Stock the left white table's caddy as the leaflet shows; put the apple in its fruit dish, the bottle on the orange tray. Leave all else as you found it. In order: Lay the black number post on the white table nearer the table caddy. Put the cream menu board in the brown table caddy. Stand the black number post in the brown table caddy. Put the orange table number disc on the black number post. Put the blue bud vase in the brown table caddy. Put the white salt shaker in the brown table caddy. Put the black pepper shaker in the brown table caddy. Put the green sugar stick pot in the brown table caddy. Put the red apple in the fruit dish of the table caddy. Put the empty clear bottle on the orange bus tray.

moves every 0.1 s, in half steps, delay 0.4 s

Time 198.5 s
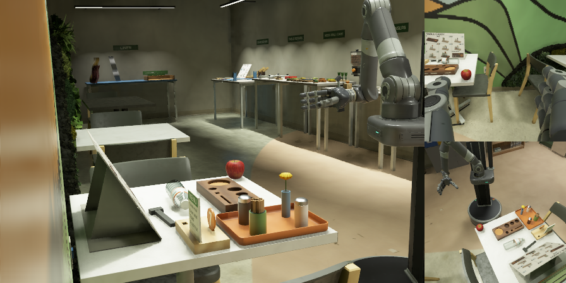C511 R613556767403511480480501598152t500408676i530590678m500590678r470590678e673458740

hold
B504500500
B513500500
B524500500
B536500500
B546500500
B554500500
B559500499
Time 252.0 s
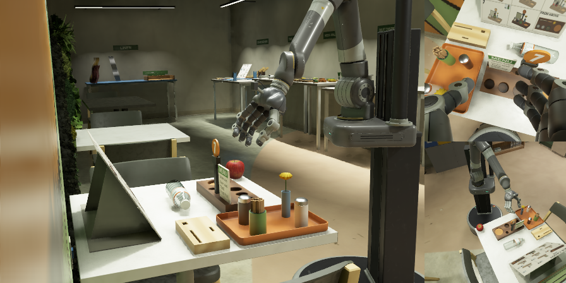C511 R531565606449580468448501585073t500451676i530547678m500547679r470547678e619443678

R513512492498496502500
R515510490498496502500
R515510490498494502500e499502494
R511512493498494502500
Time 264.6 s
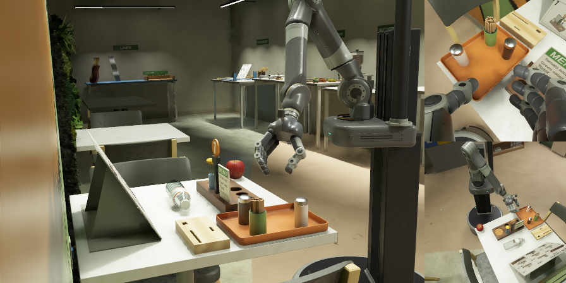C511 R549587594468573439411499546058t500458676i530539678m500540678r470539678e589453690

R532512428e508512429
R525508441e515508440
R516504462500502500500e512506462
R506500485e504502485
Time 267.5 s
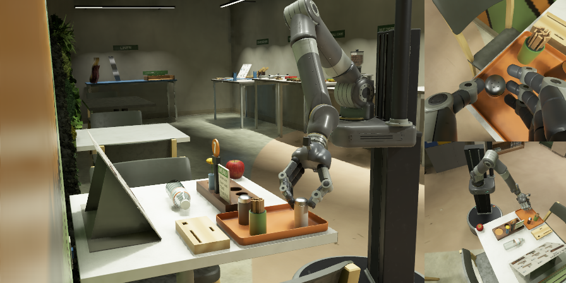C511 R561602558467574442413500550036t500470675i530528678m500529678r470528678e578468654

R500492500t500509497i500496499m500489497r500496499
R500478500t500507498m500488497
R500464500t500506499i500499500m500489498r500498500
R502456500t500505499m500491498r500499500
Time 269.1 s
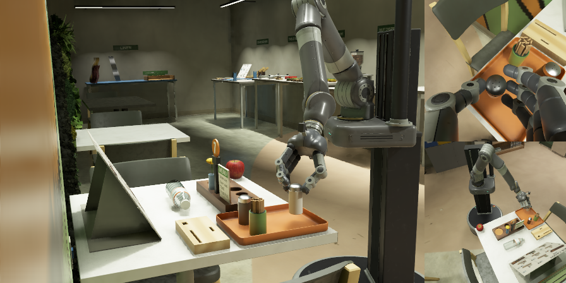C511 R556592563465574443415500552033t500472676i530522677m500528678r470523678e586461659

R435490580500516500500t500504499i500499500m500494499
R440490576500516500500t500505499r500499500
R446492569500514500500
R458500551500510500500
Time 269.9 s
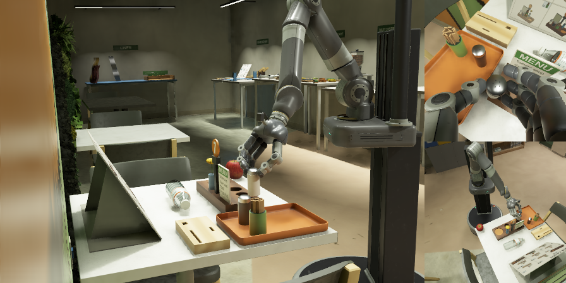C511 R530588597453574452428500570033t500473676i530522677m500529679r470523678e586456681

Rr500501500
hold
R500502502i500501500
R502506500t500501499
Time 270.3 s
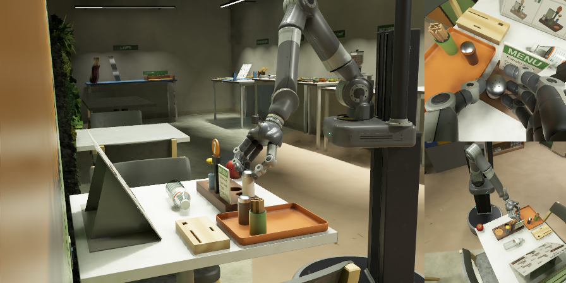C511 R527591600452574453430500571033t500472676i530523678m500529679r470523678e583457682

R502514500498500502500
R500520500
R500524502500500500500t500504499i500499500m500495499r500499500
R502524500t500507498i500497499m500494498r500498499
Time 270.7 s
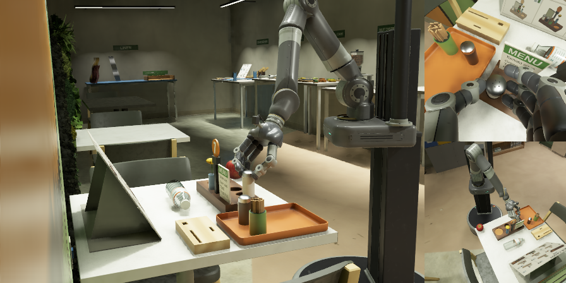C511 R527591600452574453430499571033t500472676i530523678m500529679r470524678e583457682

R502524500t500509498m500493498r500497499
R500524500t500508498
R500518500t500506499m500493499r500499500
Rt500503499m500494499
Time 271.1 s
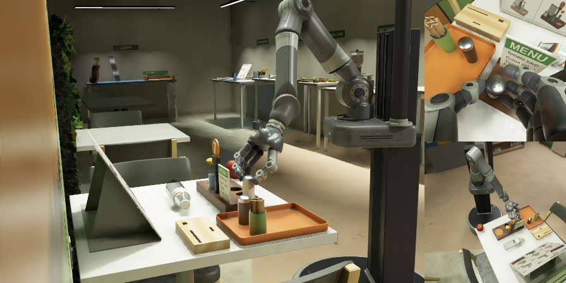C511 R528596600451574453430499571033t500472676i530523678m500528678r470524678e578460682

Rt500502500i500501501r500501501
Rt500501500m500495499r500502501
R500502502i500502501
Rt500501500i500500499m500498500r500500499
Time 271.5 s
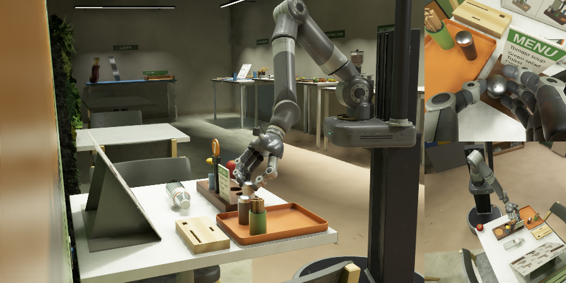C511 R528600600451574453430499571032t500474676i530521677m500529678r470521677e574464681

Ri500499499m500501500
Rt500499500i500501500m500502500r500501500
Rt500498499i500503500m500503500r500503500
R498502500t500496499i500505500m500504499r500504500
Rt500492499i500510500m500507499r500510500
Rt500486500i500515501m500510500r500514501
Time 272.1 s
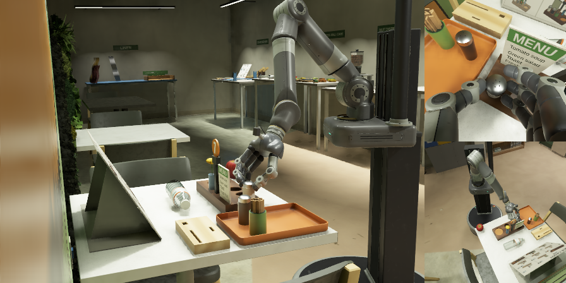C511 R528600600451574453430499571034t500472676i530522677m500530679r470522677e574464681

Rt500490500m500506500r500512501
hold
hold
hold
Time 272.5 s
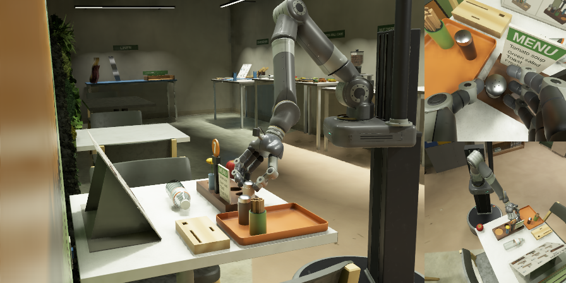C511 R527601600451574453430499572046t500467675i530529677m500536678r470530677e573465681

Ri500501500
R500486500
R500460500
R501442490
R502434468500502500500
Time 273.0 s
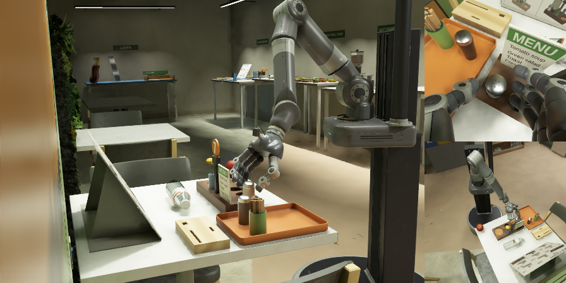C511 R528600600451574453430499572058t500459675i530539678m500540678r470539678e573464681

R501444439
R500462419500504500500
R502482411
R504504413500504500500
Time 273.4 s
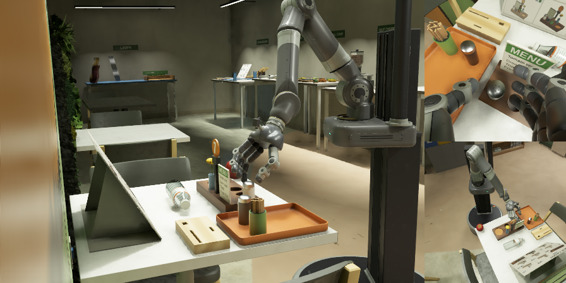C511 R527591598451574453430499572058t500459675i530539678m500540678r470539678e581459681

R502524433
R500538464
R499532488498502502500
R502516498
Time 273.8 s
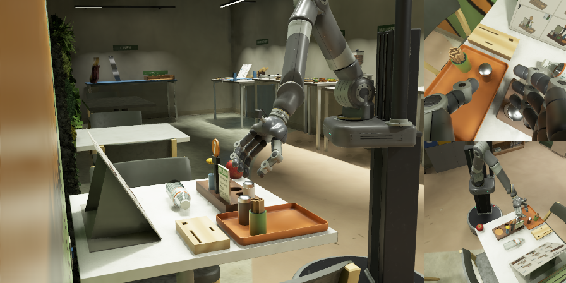C511 R528584580450574454432500573058t500459675i530539678m500540678r470539678e590455669

hold
hold
hold
hold
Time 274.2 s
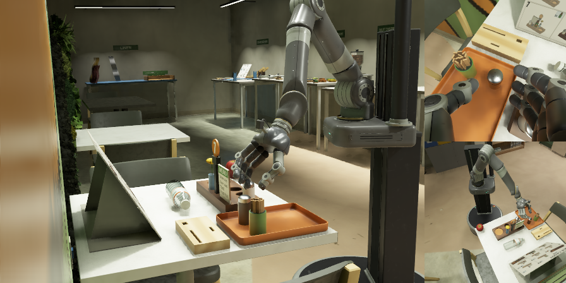C511 R528591573449573455433500575058t500458675i530539678m500540678r470539678e585461660

R489518491
R478536484
R476540481
R482532484
R489524489
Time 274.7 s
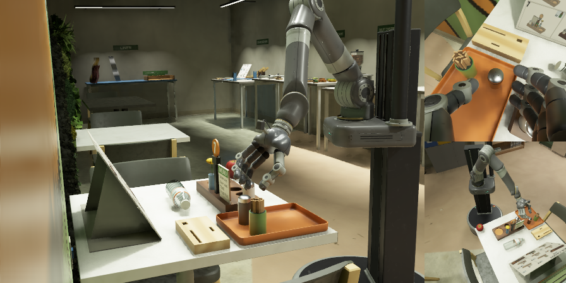C511 R528591573449573455433500575058t500458675i530539678m500540678r470539678e584461660

R489518491
R493510495500500500500
hold
hold
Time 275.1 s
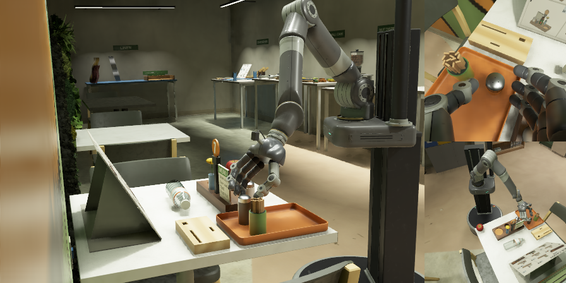C511 R523599569449573455433500575058t500458675i530539678m500540678r470539678e577468656

hold
Rt500504501i500496500m500496500r500495500
Rt500511501i500488500m500488500r500488500
Rt500512500i500488500m500488500r500488500
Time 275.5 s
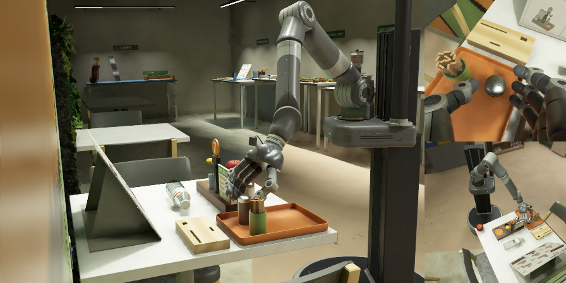C511 R522602568449573455434500575058t500458675i530539678m500540678r470539678e575471655

Rt500504500i500498500m500498500r500499500
Rt500505499i500498500m500498500r500497500
Rt500504500i500496500m500496500r500496500
Rt500504499i500497499m500497499r500497499
Rt500508498i500496499m500495499r500496499
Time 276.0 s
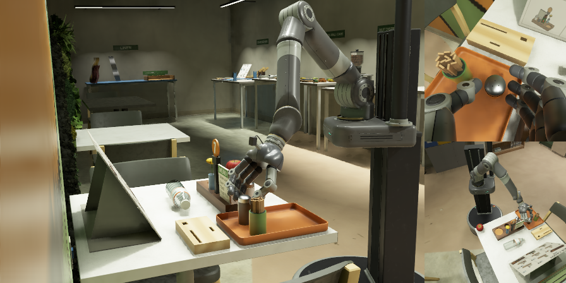C511 R522601568449573455434500575041t500466676i530530678m500531678r470529678e575471655

R500500500t500512496i500495498m500494498r500495498
hold
R500498500t500510497i500496499m500491498r500495499
R500486500t500508498i500497500m500489498
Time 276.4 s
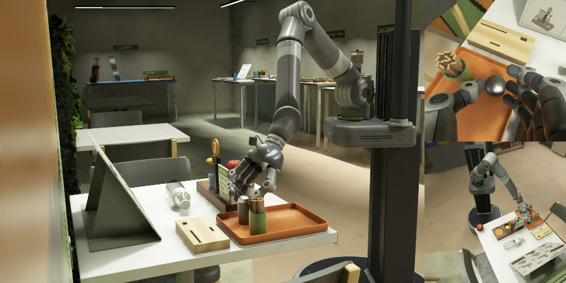C511 R522601568449573455434500575035t500470676i530527678m500528678r470526678e575471655

R500470500m500488497
R500458500t500508498m500487497
R500456500i500499500
R500472502t500507498
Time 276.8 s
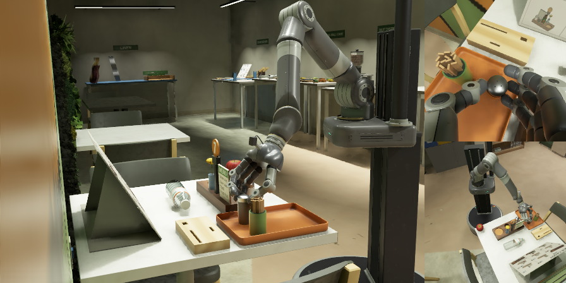C511 R522601568449573455434500575032t500475674i530522676m500530678r470522676e575471655

Rt500506498i500500501m500491498
R500500500t500505499i500501501r500499500
Rm500492498
R500496504t500503499i500502500r500501500
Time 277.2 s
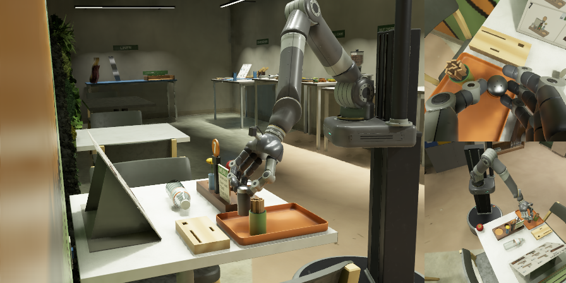C511 R522593568449573455434500575032t500475675i530520676m500530678r470521677e581465656

R501482522500496500500t500502499m500493498
R499464542500490500500t500501500i500502501m500494499r500502501
R499448561500486500500i500501500m500492498
R498442571500486500500t500505499i500499500m500491498r500499500
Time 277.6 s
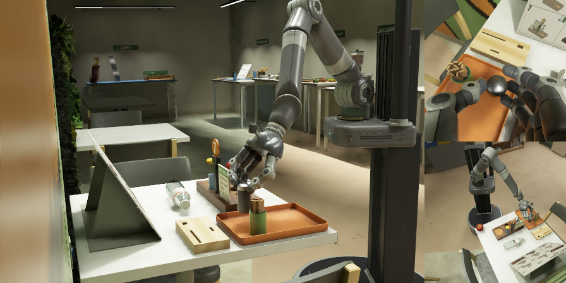C511 R522592568449573455433500575033t500474675i530521677m500530679r470521677e582465656

R500450566500486500500i500499499m500492498
R501462558500488498500
R498468555500488498500t500504499i500501500m500494499r500501500
R498478555500488500500t500503499
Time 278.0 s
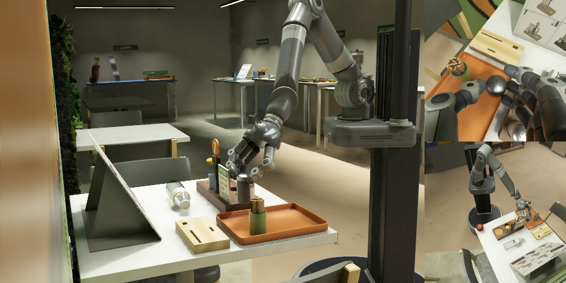C511 R522584578452573451428499569033t500472676i530523677m500529678r470523678e587457670

R501490556500490500500m500495499
R498496553500490498500m500494498
R498502555500490498500m500493498
R499512563498488500500t500504499
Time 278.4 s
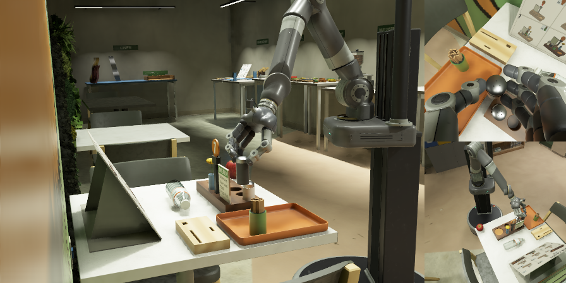C511 R522576589457573448423500563033t500473676i530522677m500529679r470521677e590453682

R500520568498486500500t500505499r500499500
R497534557500486500500
R500556532500486498500
R499564512500488498500
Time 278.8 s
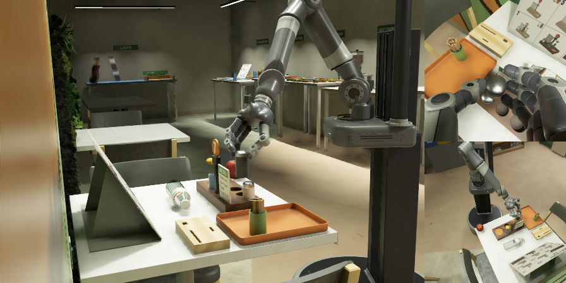C511 R522575602461574445418500557033t500472676i530523677m500529678r470522677e589454697

R499552506500492500500t500504499m500494498
R502530502500494500500t500503499r500501500
hold
R500502500m500495499
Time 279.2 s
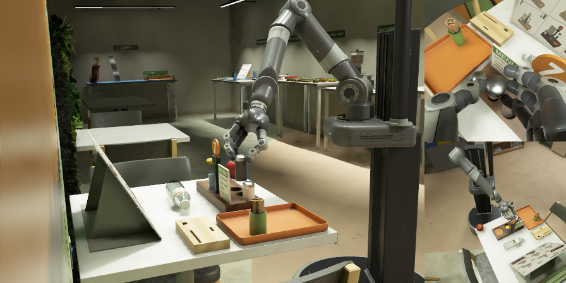C511 R522583613467573441412500548033t500473676i530523677m500529678r470522677e581462714

Rm500494499
Rt500505499r500499500
R500502502m500493498
R500506500
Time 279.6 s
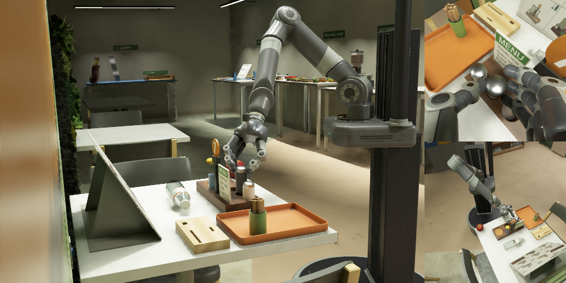C511 R522591614470573439410500544033t500472676i530523677m500529678r470522677e574469717

R500514500500500502500t500504499m500494498
R500520500t500503499m500495499r500501500
R502524500t500502499
R502524500i500501501
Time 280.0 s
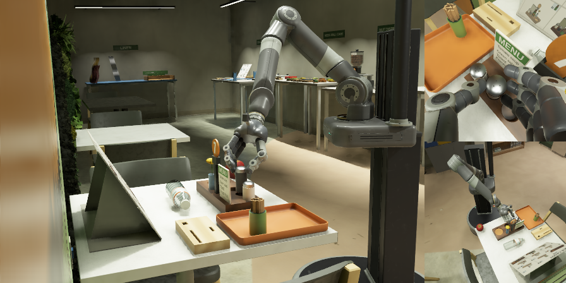C511 R522591614470573439410500544033t500473676i530523677m500529679r470522677e574469717

R500524502
R500524502t500504499m500494498
R500516500t500505499i500499499m500493498r500499500
R500506500
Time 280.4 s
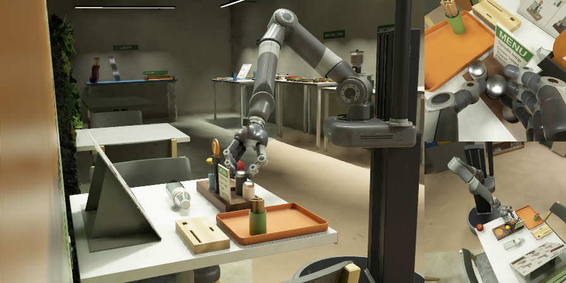C511 R522595614469573439410499544033t500472676i530523677m500529679r470522677e571472717

Rm500494499
hold
R500502500
Rt500503499m500497499
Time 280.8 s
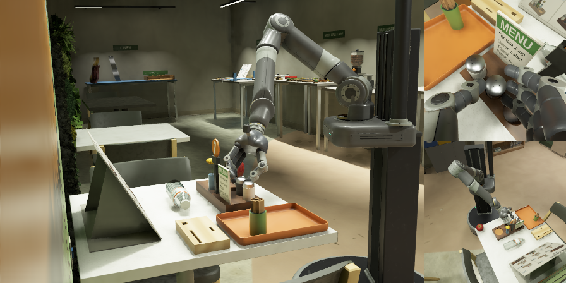C511 R522600614469573439410499544033t500472676i530524678m500528678r470522677e567476717

Rt500499500m500499500
Rt500498500i500502500m500501500r500502500
Rt500497500i500503500m500503500r500503500
R500502500t500496500i500505500m500504500r500505500
Rt500492500i500509501m500508500r500510501
Ri500508501m500505500r500510501
Rt500496500i500506501m500502500
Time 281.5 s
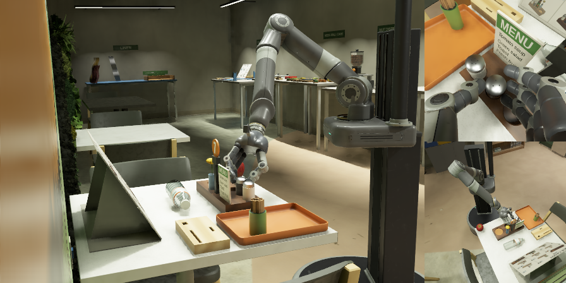C511 R522600614469573439410499544036t500470676i530524677m500529678r470522677e567476717

Ri500504500r500504500
hold
hold
hold
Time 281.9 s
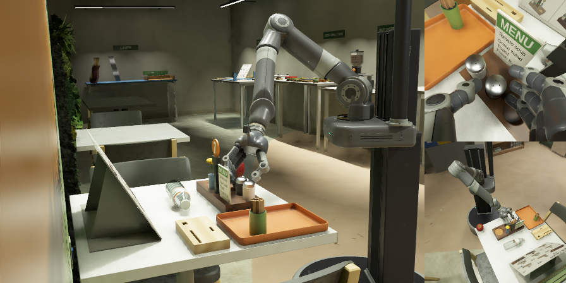C511 R522601614469573439410499544049t500464676i530532678m500536678r470532678e567476717

R500484500500504500500
R500456500502510498500
R505434491502516498500
R509422473504520498500
R509432459504520496500e570426415
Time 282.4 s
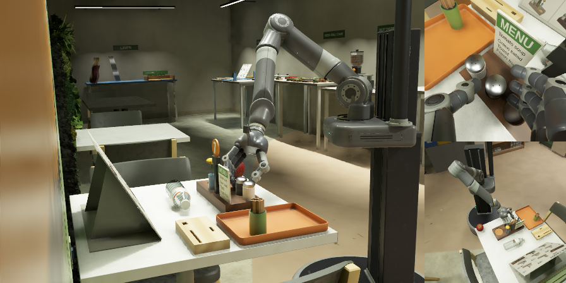C511 R522600614469573439410499545049t500463676i530535678m500536678r470535678e567476717

R513458444504518496500e546454416
R513482440504516498500e528474416
R513490436504514500500e524482417
R515492436502512498500
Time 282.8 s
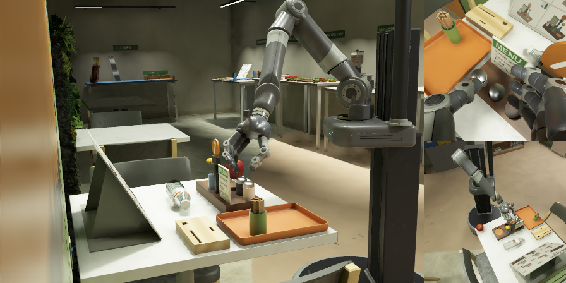C511 R523585610463575445417500556049t500463676i530535678m500536678r470535678e579462708

R515492440502512498500e523490425
R515494440502514500500e518494431
R516500430504516500500e499508440
R517512423504518498500e483520442
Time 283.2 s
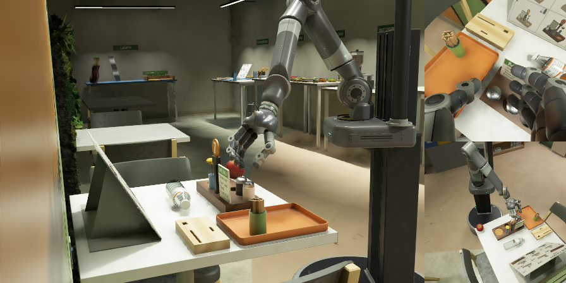C511 R526581597459577451424501565049t500463676i530535678m500536678r470535678e587454689

R521522419504520496500e474530435
R524530411504520496500
R523538409504520498500
R522542411504520498500
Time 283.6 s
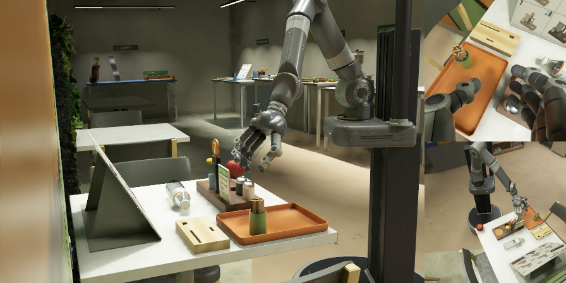C511 R529581582455578457432501573049t500463676i530535678m500536678r470535678e590454675

R519538419502520498500
R515528436502516498500
R511518456502510500500
R504508481
